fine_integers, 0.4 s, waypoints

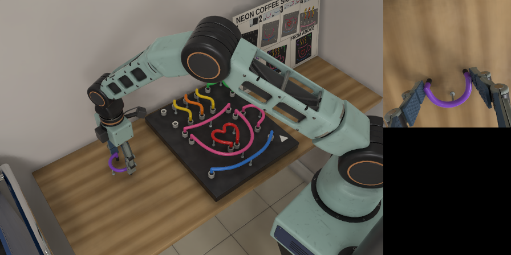R 579 240 802, 0 0 -100, -100 3 0, 79. Base. Camera -51 547 1695, 48 -46 -75, -69 -72 0
57936,24045,80193,21861,-22545,-18,7854,0,0,0

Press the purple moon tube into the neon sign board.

57837,23045,85248,21866,-22551,-5,7285,10,0,1
